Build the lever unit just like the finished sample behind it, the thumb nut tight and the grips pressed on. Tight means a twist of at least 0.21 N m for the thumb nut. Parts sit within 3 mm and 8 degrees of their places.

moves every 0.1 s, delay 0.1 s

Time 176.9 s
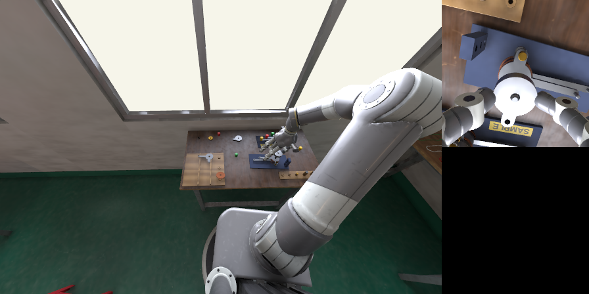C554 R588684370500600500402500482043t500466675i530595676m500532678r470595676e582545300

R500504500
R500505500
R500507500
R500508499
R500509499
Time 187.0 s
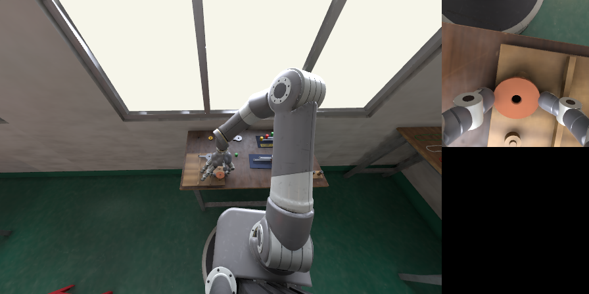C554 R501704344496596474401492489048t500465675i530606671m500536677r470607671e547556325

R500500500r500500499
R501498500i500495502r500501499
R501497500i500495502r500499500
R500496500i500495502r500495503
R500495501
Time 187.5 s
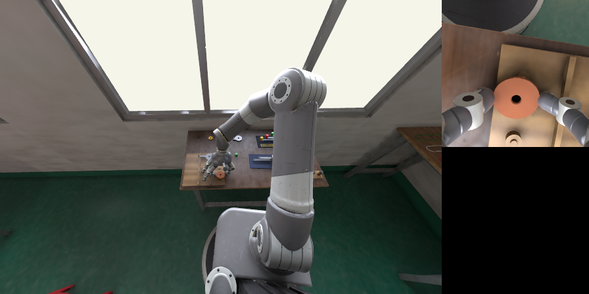C554 R501703344496596474401493489048t500465675i530598675m500536677r470604672e547555325

R500496501
R500497500
R500498500
R500498500
hold
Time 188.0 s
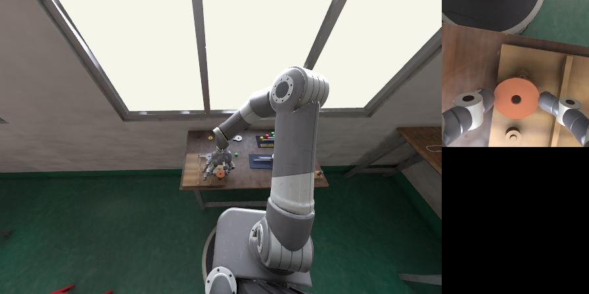C554 R501701344496596474401493489048t500465675i530596676m500536677r470600675e547554324

hold
hold
R501497500
R502494501
R505489502
R507484504
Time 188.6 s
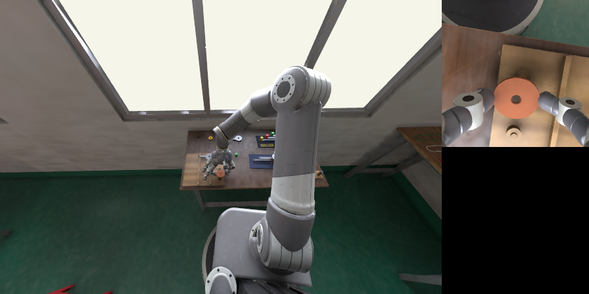C554 R502699344496596474401493489048t500465675i530596676m500536677r470600675e548553322

R512479506
R517475508
R526477509502501500500
R535481511504501499500
R541486512505501499500
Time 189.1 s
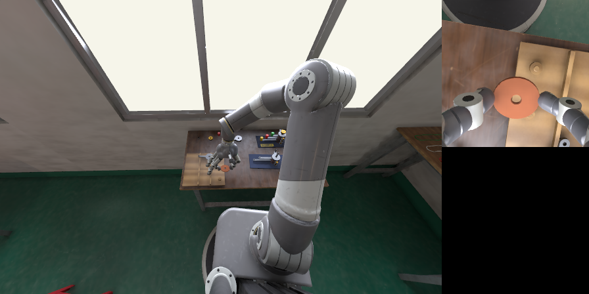C554 R512688349496597477401493489048t500465675i530596676m500536677r470600675e554545312

R544490513505501499500
R547491512505501499500
R547491511505501499500
R546490512506501498500
R546490513506501498500
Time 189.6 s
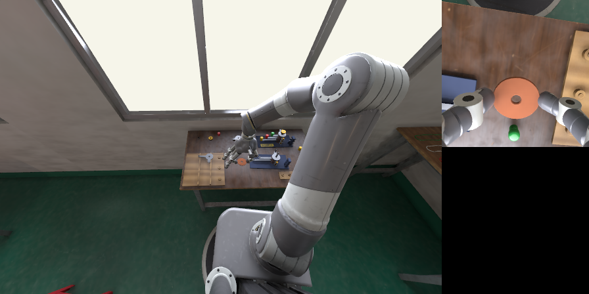C554 R537682355497599486401495491048t500465675i530596676m500536677r470600675e562539302

R546490513506501498500
R547491514506501499500
R546491513506501499500
R544493511505501498500
R539496509504500498500
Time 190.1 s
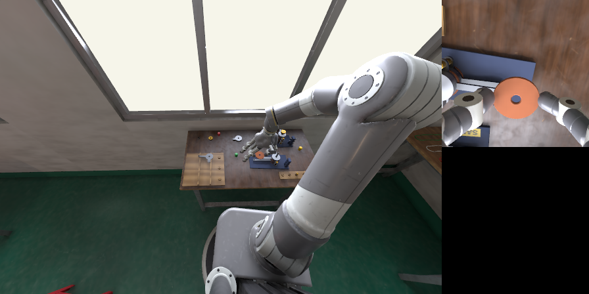C554 R563677363499600498400498492048t500465675i530596676m500536677r470600675e569537295

R534499509503500499500
R530502507
R527504506
R523505506
R521506505
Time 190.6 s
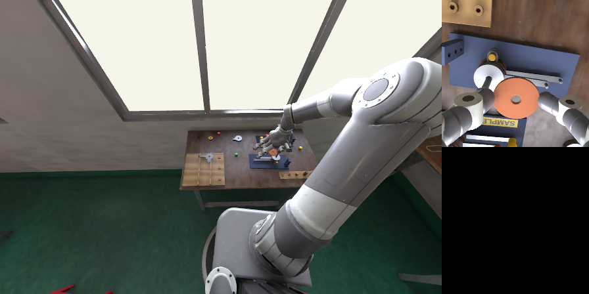C554 R580677367500600501400500492048t500465675i530596676m500536677r470600675e576540295

R518505504
R514503503
R509502502501500499500
R505501501
R502501501
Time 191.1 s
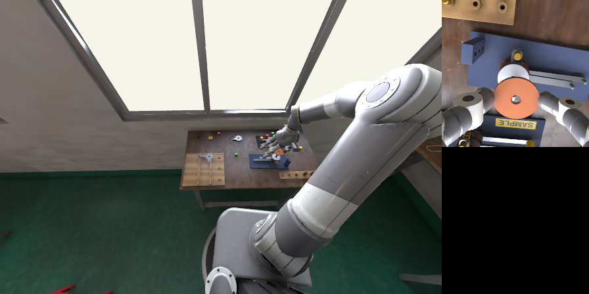C554 R588679369500600502400500492048t500465675i530596676m500536677r470600675e579542297

hold
R500500500
hold
hold
R500500500500501500500
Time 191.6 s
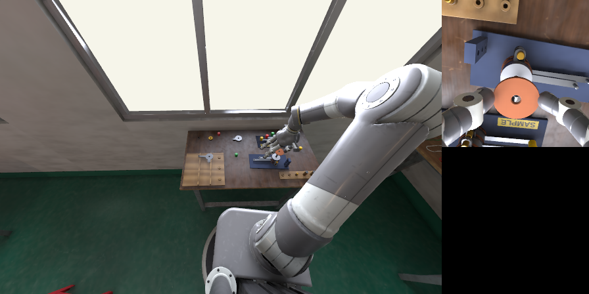C554 R588680369500600502400501492048t500465675i530596676m500536677r470600675e579542297

R500500500500502500500
R500501500500504500500
R499503500500505500500
R499504500500505500500
R500505500499504499500
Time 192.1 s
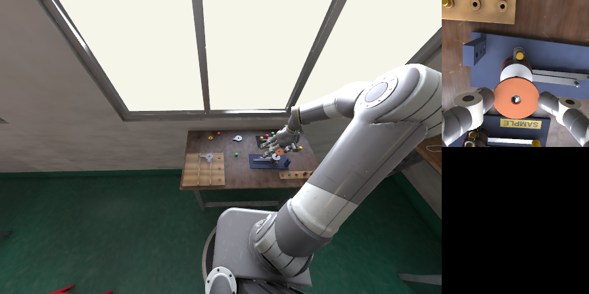C554 R588680369501600502400501498048t500465675i530596676m500536677r470600675e579542298

R500506500
R500506500
R500505500
R500504500
hold
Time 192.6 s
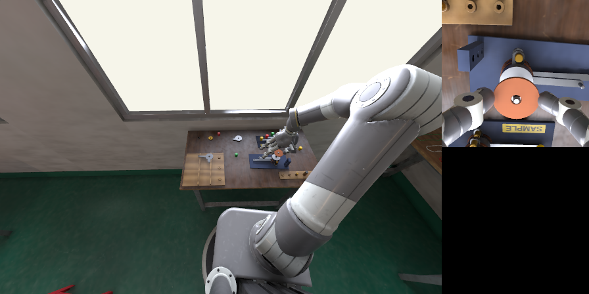C554 R588683369501600501400501501048t500465675i530596676m500536677r470600675e579544300

R500501499
hold
R500500500
hold
hold
hold
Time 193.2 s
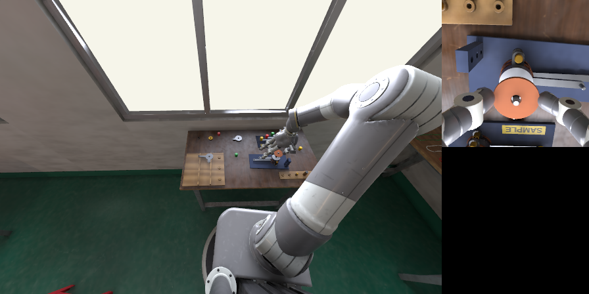C554 R588684369501600501400501501048t500465675i530596676m500536677r470600675e579544300

R500501500
R500502500
R500503500
R500504500
R500505500
R500505500
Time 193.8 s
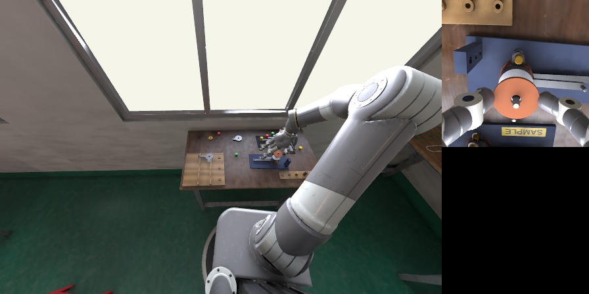C554 R588686369501600501400501501048t500465675i530596676m500536677r470600675e580545301

R500506500
R500507500
R500508500
R500509500
R500509499
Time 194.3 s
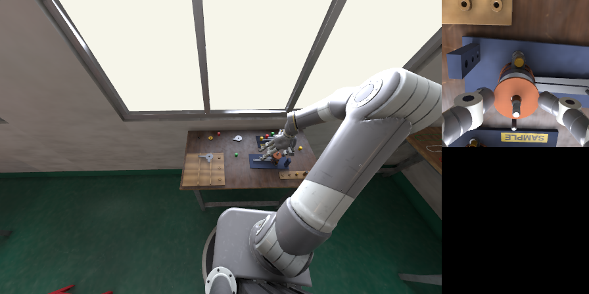C554 R588690369501600501400501501048t500465675i530596676m500536677r470600675e581547303

R500507499
R500505500
R500504500
R500503500
hold
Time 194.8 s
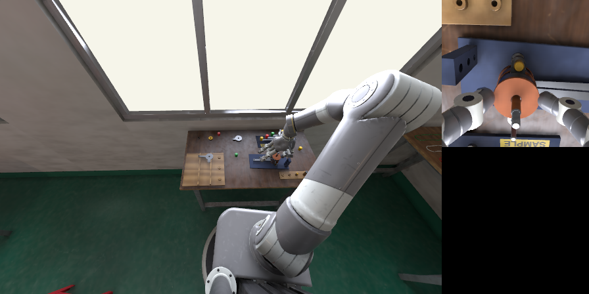C554 R588693369501600501400501501048t500465675i530596676m500536677r470600675e581548305

hold
hold
Rt500506499m500492499
Rt500499500m500499500
Rt500498500m500501500
Rt500497500m500502500
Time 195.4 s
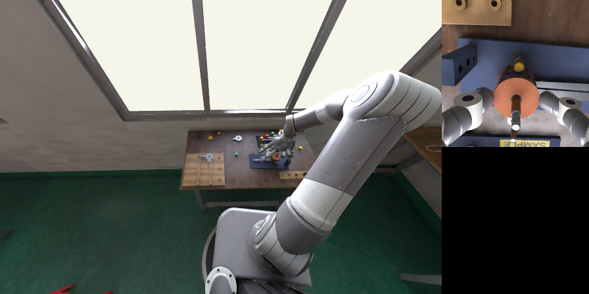C554 R588693369501600501400501501051t500463675i530596676m500537678r470600675e581548305

Rt500497500m500503500
Rt500494500i500508496m500504500r500507496
Ri500516491m500503500r500514491
Ri500517490r500514491
Ri500516489r500513491
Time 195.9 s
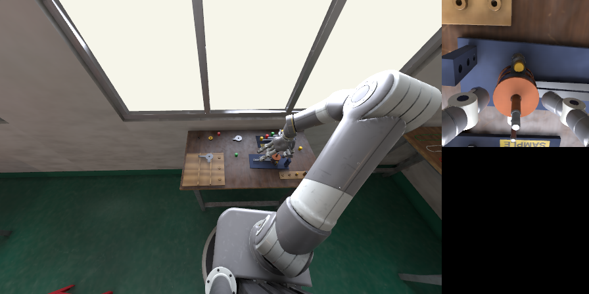C554 R588693369501600501400501501060t500457675i530609669m500541678r470611668e581548305

Ri500512491r500512490
Ri500509493r500509492
Ri500506496r500506494
Ri500504497r500504497
Ri500503498
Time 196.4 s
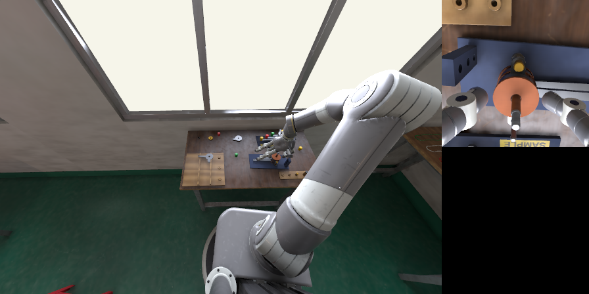C554 R588693369501600501400501501061t500457675i530623658m500541678r470624657e581548305

hold
R500498500
R500495500
R500489500
R500481500
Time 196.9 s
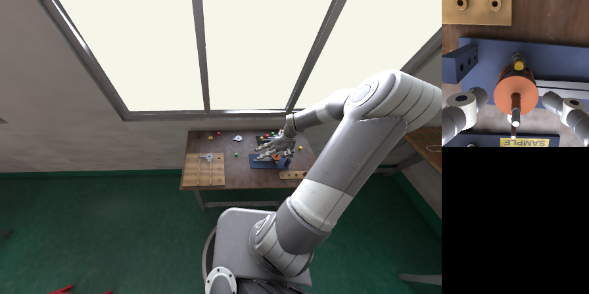C554 R588691369501600501400501501061t500457675i530625657m500541678r470625657e581547303

R497474500500502500500
R490470500500504500500
R479472501500507501500
R466478502500512501500
R458487503500516500500t500502500m500496500
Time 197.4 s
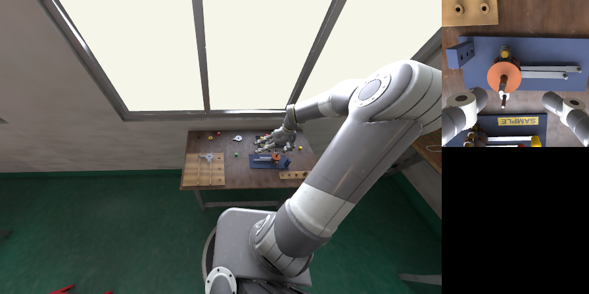C554 R579676369501600502401501513061t500457675i530625657m500541678r470625657e572539297

R456496504499518501500t500510499i500497503m500484497r500497502
R457503504499518501500t500501500i500499500m500499500r500500499
R459506504500518501500t500509499i500498501m500489498r500499501
R457506503501517501500t500501501i500502498m500503502r500503498
R457505503501517502500t500504500i500501500m500494500r500499501
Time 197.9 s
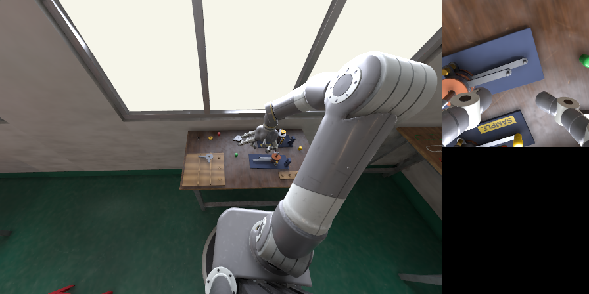C554 R555677372501600501411500546043t500464675i530623658m500531677r470625657e561538301

R458505503500518502500t500501501i500502499m500502501r500500499
R458505503500518501500t500504500i500499501m500493499r500499500
R457504504501517501500t500502501i500500499m500501501r500504497
R456504504501517501500t500505499i500499501m500492498r500504497
R457505504501518501500t500503500i500503497m500501501r500505495
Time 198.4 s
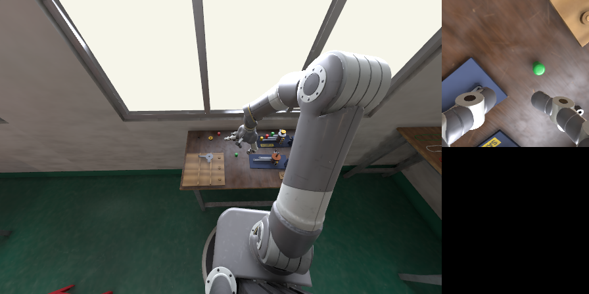C554 R531680374499600502432498573038t500467676i530621660m500528677r470621660e550540306

R457505503501518501500t500506499i500502498m500492498r500502498
R457505502501517501500t500502500i500503497m500501501r500502498
R457505503501517501500t500505499i500502498m500492498r500500501e479506508
R457505504501518501500t500511497i500499500m500484495r500493506
R457505503501518501500t500501500i500504496m500499500r500500499
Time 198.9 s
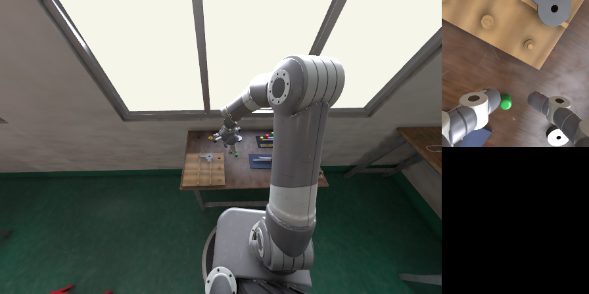C554 R507683376499600503461496592021t500474674i530619662m500519675r470623659e536543311

R456505503501517501500t500506499i500503498m500493499r500499500
R457507503501516501500t500498502i500507494m500509504r500507494
R460509504501515501500t500501501i500505496m500499501r500506495
R465512503501512500500t500498501i500503497m500506502r500504497
R471514502501508500500t500499501r500503497
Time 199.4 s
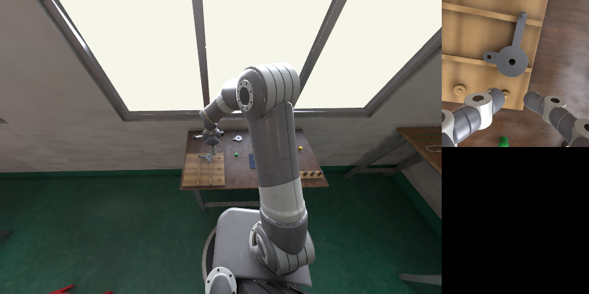C554 R485687378500600505490495599020t500476675i530623658m500519677r470623659e521549314

R476516502501506500500i500502498
R480516502501505500500i500504496
R483514501501503501500
R487511501501502501500
R492507500
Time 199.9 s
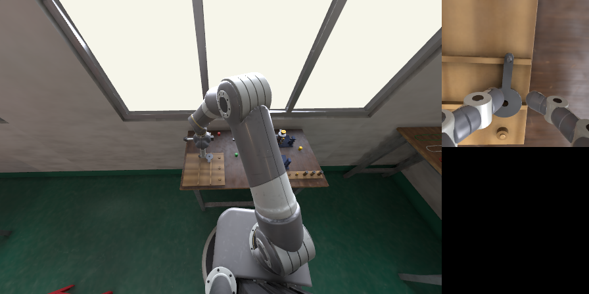C554 R474696379500600506499494600024t500475676i530622660m500522678r470625657e513555318

R496503500
R499501500i500505496
hold
R500500500i500503497
hold
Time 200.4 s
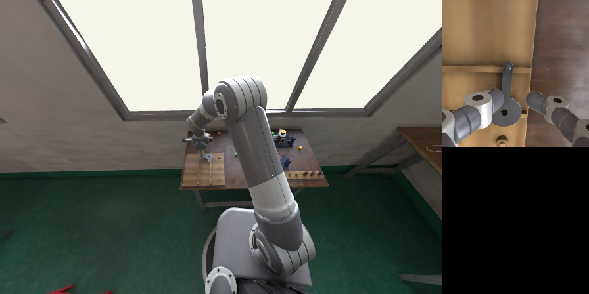C554 R473696379500600506499494600024t500475676i530625656m500522678r470625657e512556318

R500500500500501500500i500499501
R501502499499501500500
R502504497499501500500
R503505495498502500500
R503507495498503500500
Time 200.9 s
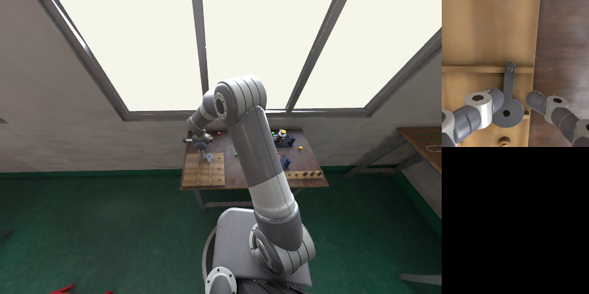C554 R473698378500600504501496600024t500475676i530624657m500522678r470625657e512556319

R503510496498503500500
R502511498
R501509500
R500507500
R500504500
